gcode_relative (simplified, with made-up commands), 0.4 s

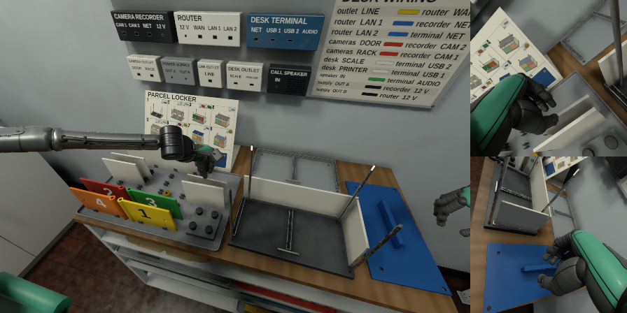R 448 -400 192, 0 0 -100, 50 87 0, 25, tips 15 27 124, 21 67 126, 4 67 125, -12 67 122, -27 70 109. L 496 233 150, 0 0 -100, -100 6 0, 11, tips 15 -34 125, 21 -59 126, 4 -60 125, -12 -60 122, -28 -62 109. Base. Head 15 40. Camera 97 22 615, 72 20 -67, 27 -96 -1

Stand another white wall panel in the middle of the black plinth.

T1 G91 G1 X0.0 Y0.0 Z0.0 A0.0 B0.0 C0.0 S24.3
T2 G91 G1 X-1.3 Y0.9 Z-5.6 A0.0 B0.0 C0.0 S10.5
